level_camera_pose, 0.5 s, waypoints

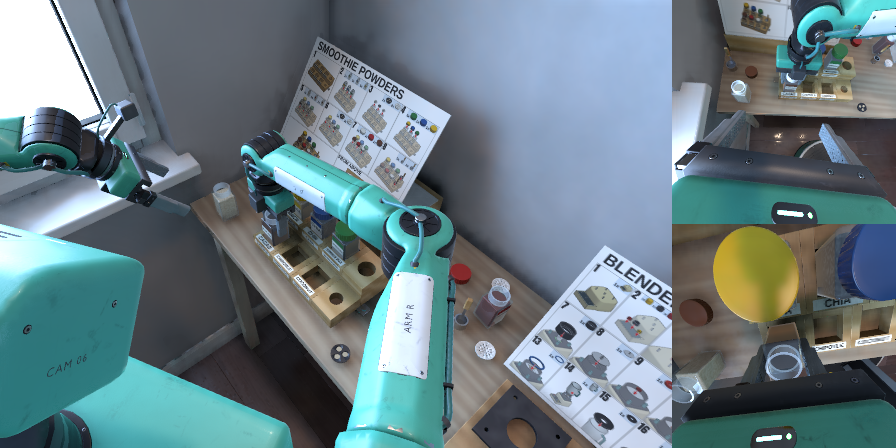R -126 744 652, 0 100 0, 64 0 -77, 46. L -294 557 571, 52 79 33, 53 0 -85, 110. Base. Camera 1624, 2 75 66, 100 -2 0
R469686413500600500564500423046 L427639393552579533553500415110 B500500500

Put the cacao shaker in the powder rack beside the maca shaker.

R468689413500600500564500423040
